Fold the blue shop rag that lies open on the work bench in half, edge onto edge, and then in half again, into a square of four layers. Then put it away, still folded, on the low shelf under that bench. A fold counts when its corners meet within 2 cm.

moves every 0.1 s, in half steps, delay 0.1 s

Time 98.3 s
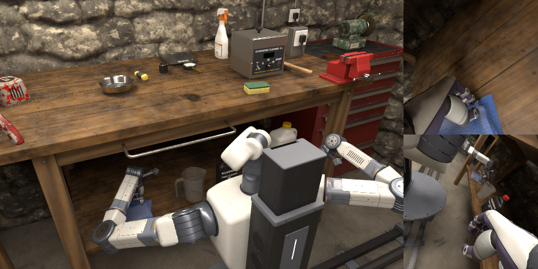C530 R612717514501600501400501508031t515524625i521570626m504569625r487570621l472572609e667675441 L417761531511597477540475412007t515473625i520452625m504450625r488452622l472451609e410722440

hold
hold
L500508500
L500498500
L501486498
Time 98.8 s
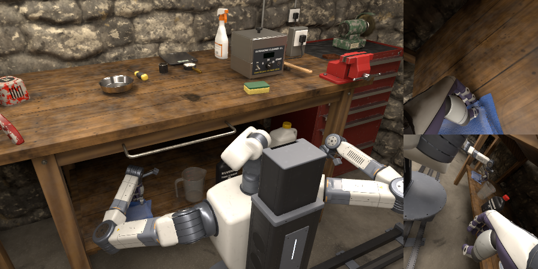C530 R612717514501600501400501508031t515524625i521570626m504569625r487570621l472572609e667675441 L417761531511597477540475412005t515472625i522452625m505451625r488453622l472451609e409722440

L505474495
L508464492
L508464492m500506497
L505480495
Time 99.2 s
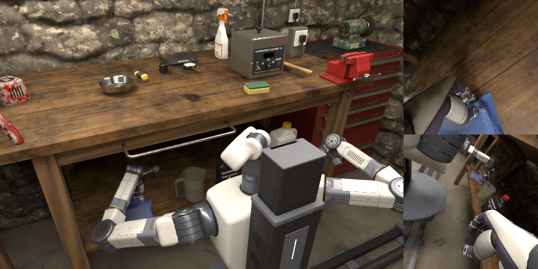C530 R612717514501600501400501509031t515524625i521570626m504569625r487570621l472572609e667675441 L418757530511597477540475412004t515470625i522452625m505451625r488453622l472451609e409720439

hold
L502500499
hold
L501504502
L497516505
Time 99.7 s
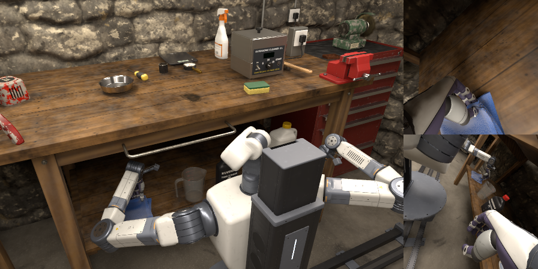C530 R612717514501600501400501508031t515524625i521570626m504569625r487570621l472572609e667675441 L419754530511597477540475412004t515470625i522452625m504451625r488453622l472451609e408719439

L496528507
L496530507498500501500
L496522507m500505497l500499500
L497510505t501485496i498503498m500499499r499494500l499495501
